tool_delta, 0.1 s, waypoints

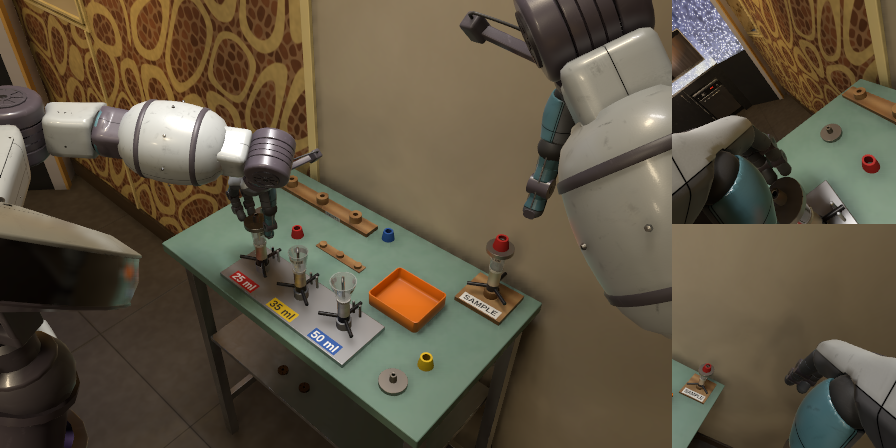R 261 389 550, 0 100 0, 75 0 66, 119, tips 21 -13 152, 30 130 154, 6 130 155. L -185 780 967, 0 100 0, 65 0 -76, 64, tips 21 -16 153, 34 -100 155, 9 -100 154. Base. Camera 934, -1 63 77, 100 2 0

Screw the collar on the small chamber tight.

R501499500500500500500t500500500 L498498500500500500489t500494500i500505500m500505500 B501500500
